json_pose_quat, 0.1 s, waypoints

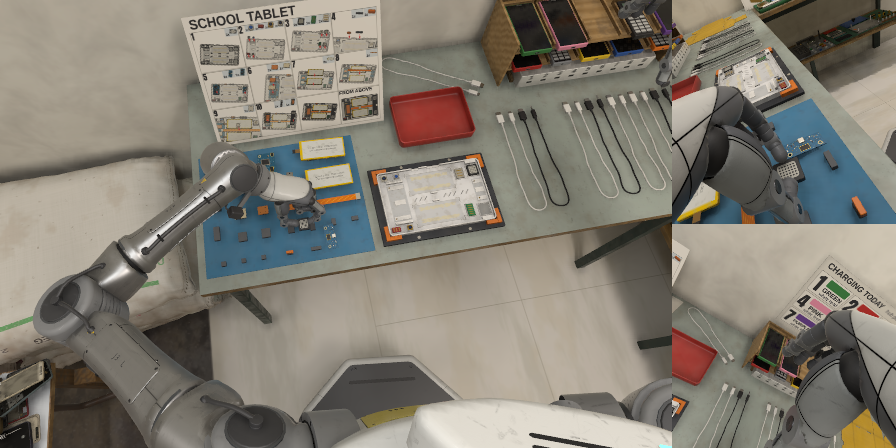R 592 -323 466, 0 0 -100, 100 0 0, 104, tips 9 -10 133, 25 112 135, 7 113 135, -11 113 131. L 517 195 45, -26 -11 -96, -12 99 -9, 9, tips 17 -32 122, 18 -68 124, 7 -47 73, -11 -44 65. Base. Camera 159 132 956, 36 -1 -93, -6 -100 -1
{"right": {"position": [0.592, -0.323, 0.466], "rotation": [0.001, -0.707, -0.707, 0.001], "gripper": 0.104, "thumb": [0.009, -0.010, 0.133], "index": [0.025, 0.112, 0.135], "middle": [0.007, 0.113, 0.135], "ring": [-0.011, 0.113, 0.131]}, "left": {"position": [0.517, 0.195, 0.045], "rotation": [0.135, 0.053, -0.988, 0.051], "gripper": 0.009, "thumb": [0.017, -0.032, 0.122], "index": [0.018, -0.068, 0.124], "middle": [0.007, -0.047, 0.073], "ring": [-0.011, -0.044, 0.065]}, "base": [0.000, 0.000, 0.000]}

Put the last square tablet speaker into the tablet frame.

{"right": {"position": [0.592, -0.324, 0.466], "rotation": [0.001, -0.708, -0.707, 0.000]}, "left": {"position": [0.522, 0.118, 0.048], "rotation": [0.139, 0.055, -0.986, 0.069], "gripper": 0.000, "thumb": [0.017, -0.037, 0.121], "index": [0.019, -0.062, 0.121], "middle": [0.007, -0.048, 0.071], "ring": [-0.011, -0.045, 0.063]}, "base": [0.000, -0.001, 0.000]}
